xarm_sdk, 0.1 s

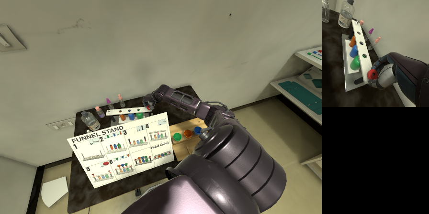R 501 -318 132, 0 1 -100, 99 13 0, 23, tips 10 20 105, 20 57 105, 5 55 104, -9 35 48, -18 35 44. Base. Head -42 52. Camera 105 -55 742, 45 -41 -79, -68 -74 0
arm.set_servo_cartesian([500.6, -318.1, 131.7, 180.0, -0.3, 97.4])
arm.set_gripper_position(242)
arm.move_thumb(10.3, 20.5, 104.6)
arm.move_index(19.8, 57.0, 105.1)
arm.move_middle(5.0, 55.0, 104.2)
arm.move_ring(-8.8, 34.9, 48.5)
arm.move_little(-18.2, 34.8, 44.0)
base.move(0.0, 0.0, 0.0)
head.move(-42.5, 52.4)

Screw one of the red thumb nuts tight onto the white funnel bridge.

arm.set_servo_cartesian([500.8, -317.3, 131.3, 180.2, -0.2, 120.8])
arm.set_gripper_position(320)
arm.move_thumb(11.5, 17.0, 104.6)
arm.move_index(19.7, 62.2, 105.1)
arm.move_middle(5.0, 59.8, 104.2)
arm.move_ring(-8.9, 35.1, 48.4)
arm.move_little(-17.9, 34.9, 44.0)
base.move(-0.1, 0.0, 0.0)
head.move(-42.4, 52.4)
